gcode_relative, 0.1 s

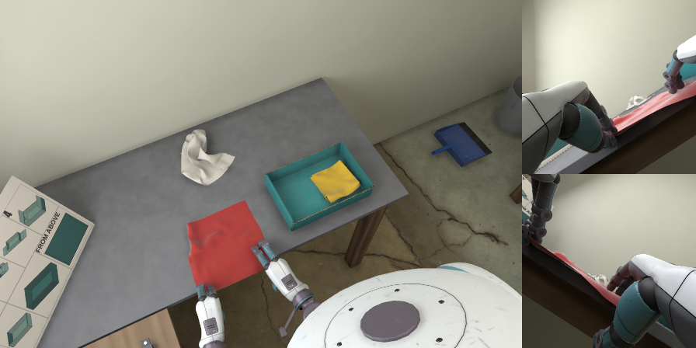R 526 -61 717, 77 3 -64, 64 3 77, 79, tips 21 8 153, 30 108 155, 6 108 155. L 520 134 753, 75 -18 -64, -62 15 -77, 0, tips 20 -48 155, 30 -63 155, 6 -62 155. Base. Camera 112 144 2007, 46 -24 -85, -51 -86 -4

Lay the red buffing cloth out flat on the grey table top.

T1 G91 G1 X0.6 Y1.0 Z4.2 A0.0 B0.0 C0.0 S77.4
T1 M100 (thumb) -0.1 1.9 0.0
